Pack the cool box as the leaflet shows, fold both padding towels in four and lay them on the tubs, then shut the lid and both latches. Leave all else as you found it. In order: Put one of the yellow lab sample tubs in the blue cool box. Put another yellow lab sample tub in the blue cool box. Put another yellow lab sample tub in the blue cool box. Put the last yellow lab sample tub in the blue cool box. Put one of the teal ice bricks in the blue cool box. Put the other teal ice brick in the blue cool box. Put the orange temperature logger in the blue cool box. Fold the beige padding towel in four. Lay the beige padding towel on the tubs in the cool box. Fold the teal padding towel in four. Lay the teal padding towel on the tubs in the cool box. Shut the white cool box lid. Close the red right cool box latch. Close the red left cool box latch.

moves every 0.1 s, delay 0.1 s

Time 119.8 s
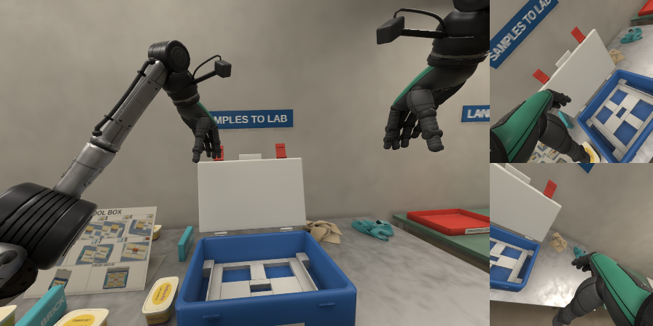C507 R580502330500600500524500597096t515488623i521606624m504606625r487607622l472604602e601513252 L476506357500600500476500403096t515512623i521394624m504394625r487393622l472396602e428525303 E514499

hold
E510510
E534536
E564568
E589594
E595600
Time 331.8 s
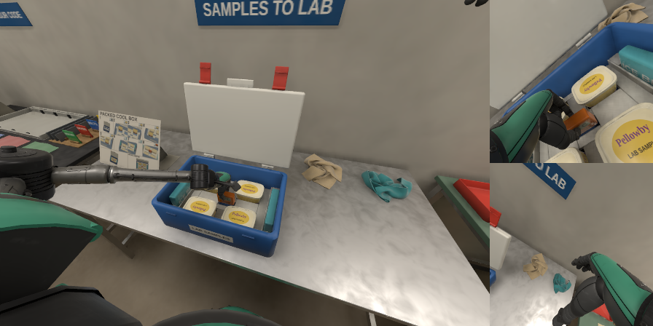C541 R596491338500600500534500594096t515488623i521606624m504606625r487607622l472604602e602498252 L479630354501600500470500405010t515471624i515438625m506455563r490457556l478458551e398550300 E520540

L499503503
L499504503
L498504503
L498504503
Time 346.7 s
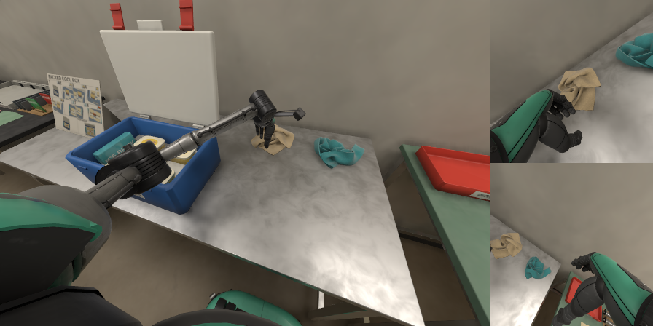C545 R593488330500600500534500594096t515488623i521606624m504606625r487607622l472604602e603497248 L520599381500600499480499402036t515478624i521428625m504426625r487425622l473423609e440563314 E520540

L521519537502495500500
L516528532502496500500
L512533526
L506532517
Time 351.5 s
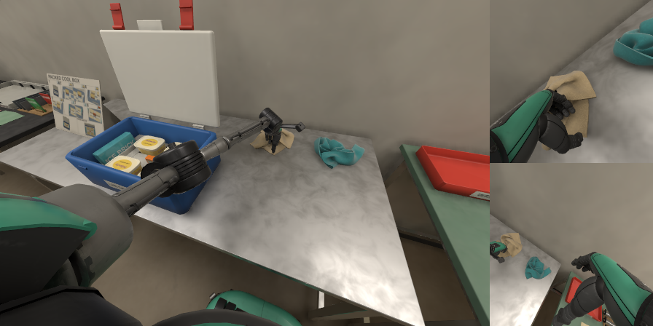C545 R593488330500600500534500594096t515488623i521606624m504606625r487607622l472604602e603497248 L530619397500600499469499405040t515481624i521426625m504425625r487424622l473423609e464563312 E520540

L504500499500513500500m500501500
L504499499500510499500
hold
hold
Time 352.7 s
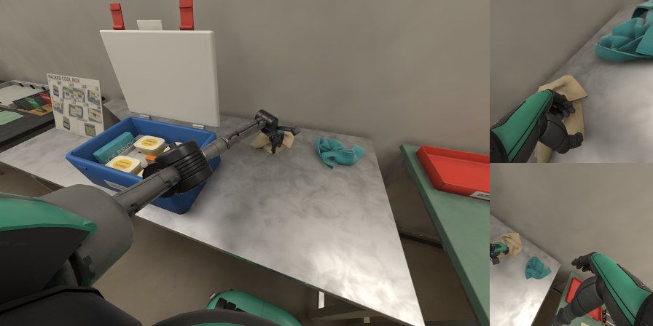C545 R593488330500600500534500594096t515488623i521606624m504606625r487607622l472604602e603497248 L532622397501600499451500413040t515481624i521426625m504426625r487425621l473423609e465563312 E520540

L500506500
L499505500r500499501
L500500500
Lm500499501
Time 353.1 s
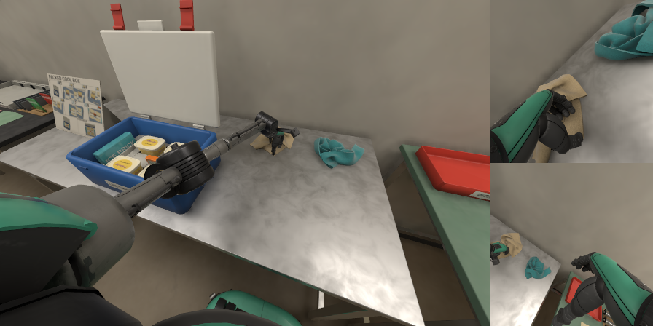C545 R593488330500600500534500594096t515488623i521606624m504606625r487607622l472604602e603497248 L532623397501600500451500413040t515481624i521426625m504426625r487426621l473423609e466563312 E520540

Li500499500r500498501
hold
hold
Lr501497501
L499501499
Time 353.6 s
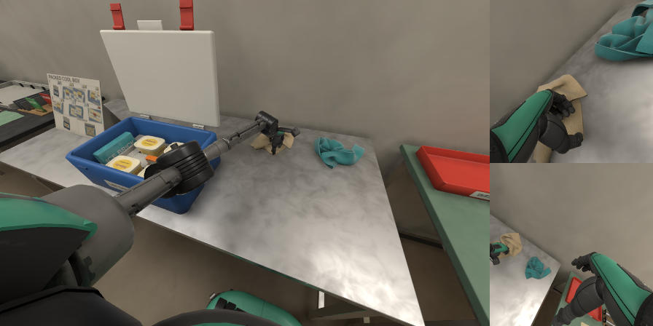C545 R593488330500600500534500594096t515488623i521606624m504606625r487607622l472604602e603497248 L533623397501600500451500413041t515481624i521425625m504425626r487426621l473423609e466563312 E520540

L499502499
L499504500
Lr500498501
Lr499498501
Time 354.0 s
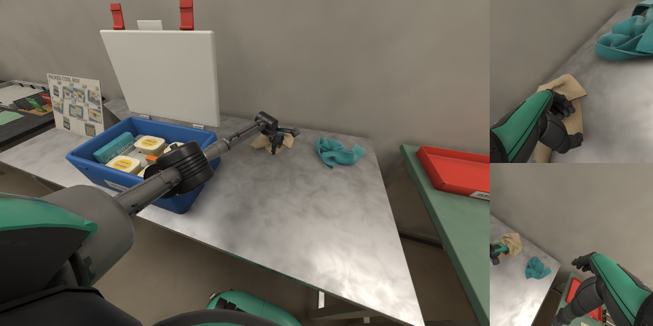C545 R593488330500600500534500594096t515488623i521606624m504606625r487607622l472604602e603497248 L532623397501600500451500413041t515481624i521425625m504425626r488425622l473423609e466563312 E520540

L499504500m500500499
L499505500r499498500
hold
hold
Li500501500
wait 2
L499504499499500501500m500500501
L499505499500500502500
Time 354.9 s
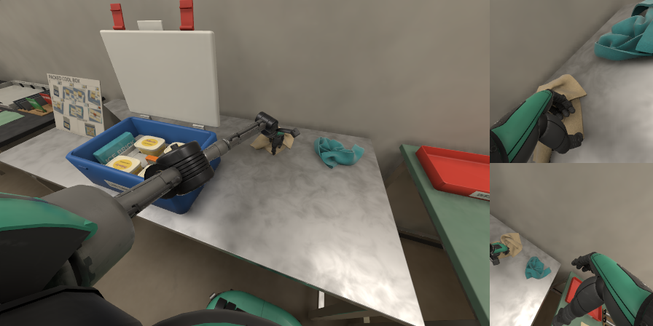C545 R593488330500600500534500594096t515488623i521606624m504606625r487607622l472604602e603497248 L533623397501600500451501413040t515481624i521426625m504425625r487425621l473423609e466563312 E520540

L499505499502500503500
L499505499503500504500
L499504499502501504500
L499505500501500503500t499500500r500498501
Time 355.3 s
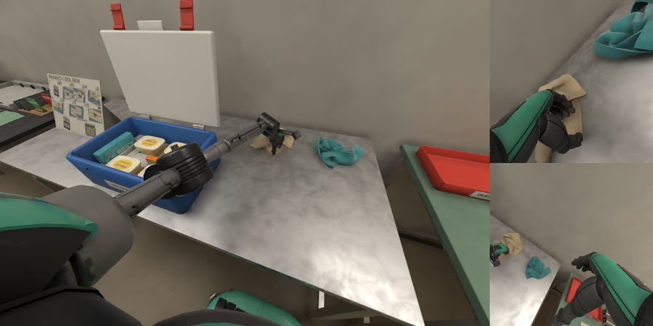C545 R593488330500600500534500594096t515488623i521606624m504606625r487607622l472604602e603497248 L533623397497600504451502413040t515481624i521426625m504425625r487425621l473423609e466564312 E520540

hold
hold
Lt500500501i501499501
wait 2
Li500499500
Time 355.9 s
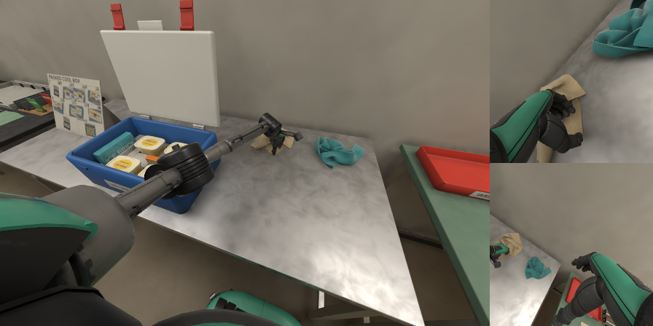C545 R593488330500600500534500594096t515488623i521606624m504606625r487607622l472604602e603498248 L533623397495600505451502413040t515480625i521426626m504425626r487425622l473423609e466563312 E520540

hold
Lt500501500
Lr501499500
Lt500496500i500504500m500504500r500503500l500503500
Lt500494500i500506500m500506500r500505500l500504500
L498505500r500505500l500504500
Lt500494500i500507500m500506500r500505500l500504500
Lt500494500i500506500m500506500r500505500l500505500
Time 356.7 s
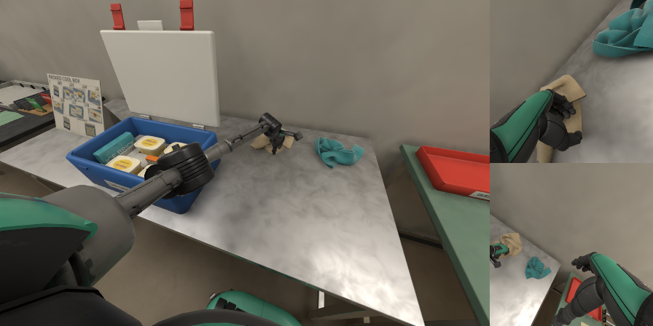C545 R593488330500600500534500594096t515488623i521606624m504606625r487607622l472604602e603497248 L533623397495600505451502413031t515476625i521430626m504430626r487429622l472427609e466563312 E520540

Lt500494500i500507500m500506500r500505500l500505500
Lt501494500i500507500m500506500r500505500l500505500
Lt501494499i500507499m500506499r500505500l500505500
Lt501494499i500507499m500506499r500505500l500505500
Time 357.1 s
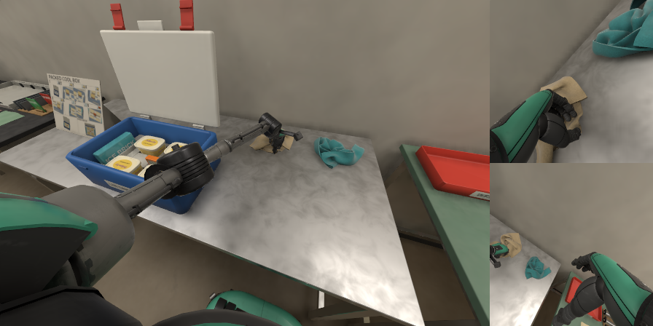C545 R593488330500600500534500594096t515488623i521606624m504606625r487607622l472604602e603497248 L533623397495600505451502413018t514470625i521437626m504437626r488435622l472432609e466563312 E520540

Lt500494500i500506500m500506500r500505500l500506500
L498504500t500496500i500505500m500505500r500505500l500506500
Lt500496500i500505500m500505500r500505500l500506500
L498505499t500494499i500507499m500506499r500505500l500506500
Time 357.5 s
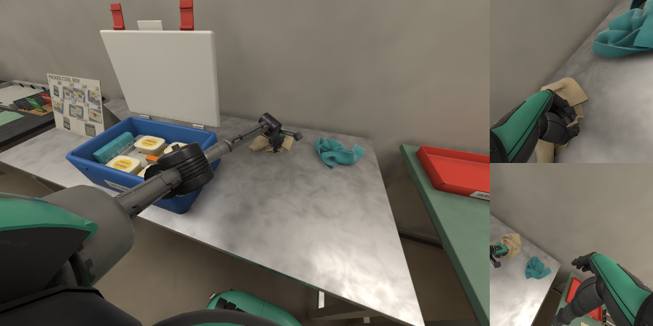C545 R593488330500600500534500594096t515488623i521606624m504606625r487607622l472604602e603497248 L533623397495600505451502413007t515465625i521443626m504444626r488441621l472439609e466563312 E520540

Li500507499r500505500l500506500
Lt501497499i500502499m500506499r500505500l500506500
Lt501497499m500506499r500505500l501506500
Lt501495499i499504499m500502499r500506500
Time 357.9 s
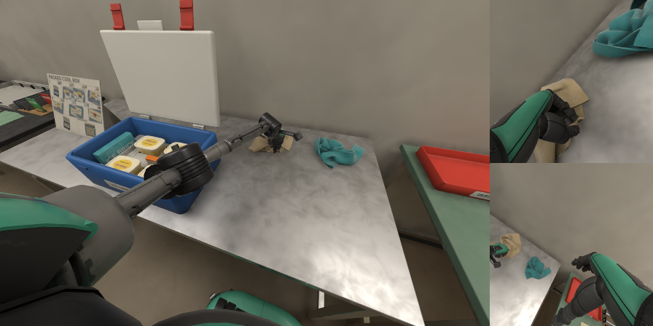C545 R593488330500600500534500594096t515488623i521606624m504606625r487607622l472604602e603497248 L533623397495600505451502413004t514466625i522446626m504448626r487446622l472446610e466563312 E520540

Lt501490497i499507498r500505500
Lt502485496i499509497m501502498
L498505500t502484495i499509497m501503498
hold
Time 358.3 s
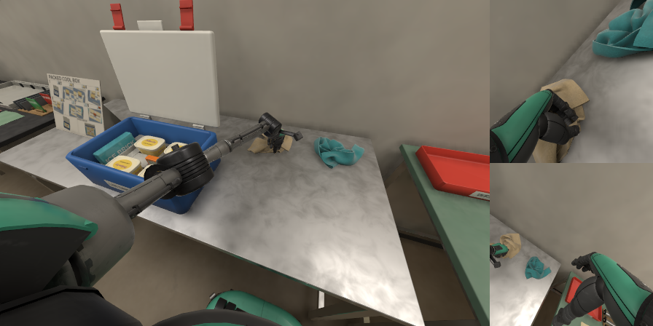C545 R593488330500600500534500594096t515488623i521606624m504606625r487607622l472604602e603497248 L533623397495600505451502413003t514466625i521447626m504448626r487452622l473450610e466563312 E520540

hold
L498500500t503482494i499510496m500505498
L497495499499501500500t504473490i499514494m500507497
L494490494498503499500t505468486i499517492m501508495
L492486488497505497500
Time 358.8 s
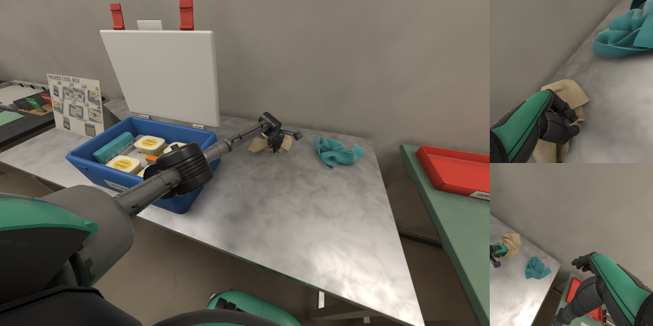C545 R593488330500600500534500594096t515488623i521606624m504606625r487607622l472604602e603497248 L532622397495600505450501413003t514465625i521448626m504448626r487452622l473451610e465563312 E520540

L488488482496506497500t505468486i499518492m501509495
L487493478496506497500m500509496
L486497477497507498500
L486498477498509499500
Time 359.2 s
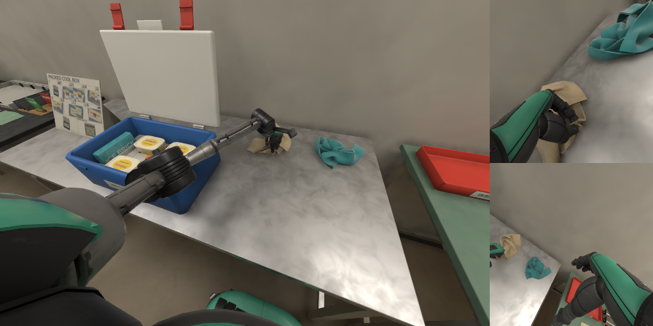C545 R593488330500600500534500594096t515488623i521606624m504606625r487607622l472604602e603497248 L528618390499600501444500417002t514464625i523447626m504447626r487453622l473451610e453567312 E520540

L486499476499510500500
L486500476499509500500
L486501475499509500500
L486500475499509500500
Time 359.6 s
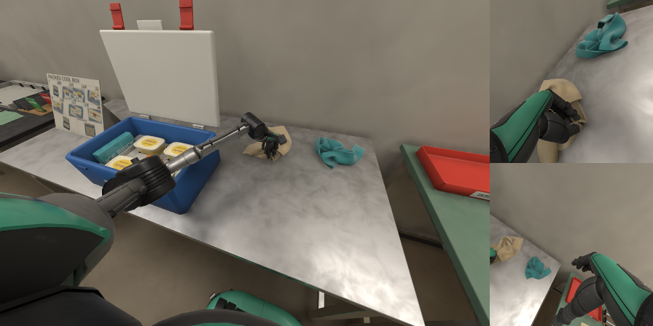C545 R593488330500600500534500594096t515488623i521606624m504606625r487607622l472604602e603497248 L523618380499600500434500425001t515464625i525448626m504447626r487453622l473451610e440571310 E520540

L486500477500509500500
L487500479500509500500i494516493e476498495
L487500478499509500500
L487499478499508500500
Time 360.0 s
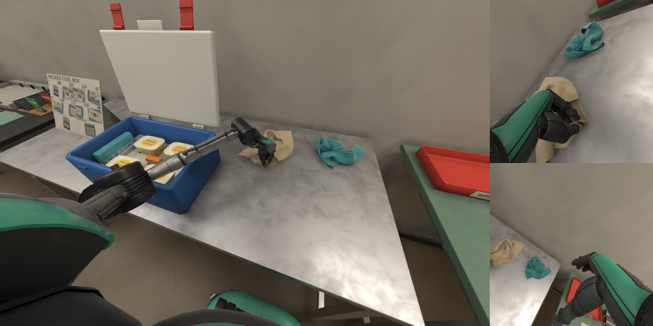C545 R593488330500600500534500594096t515488623i521606624m504606625r487607622l472604602e603497248 L517618371499600500425500434001t515463625i526448626m504447626r487453622l473451610e430572307 E520540

L490500481499507500500i492514494
L493501487499505500500
L496500493500503500500m501510495
Lt505470486m501511495
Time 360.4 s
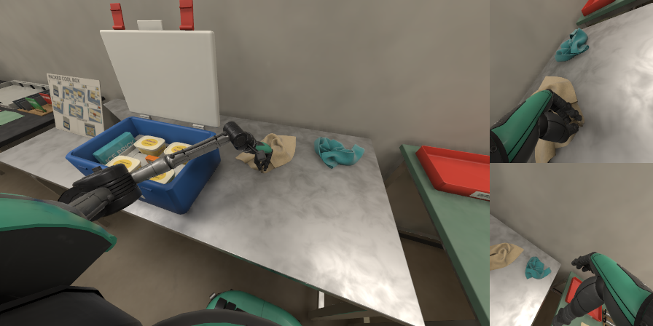C545 R593488330500600500534500594096t515488623i521606624m504606625r487607622l472604602e603497248 L513618363499600500419499442000t514462624i528450625m503447626r487453622l473451610e422572304 E520540

Li492514493
L500500500499500500500
Li492515493
hold
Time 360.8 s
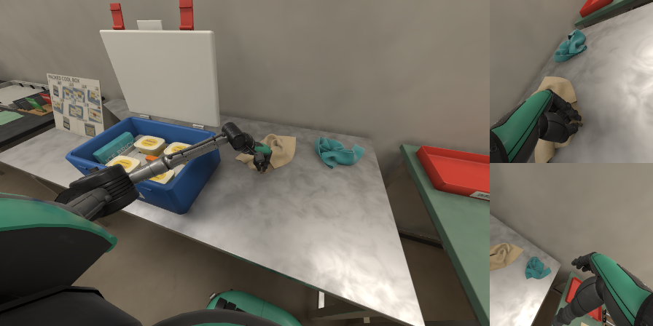C545 R593488330500600500534500594096t515488623i521606624m504606625r487607622l472604602e603497248 L512618362499600500418499442000t513461624i526449626m503447626r487453622l473451610e421572304 E520540

hold
hold
L501492500i496518492
L502483500500499499500
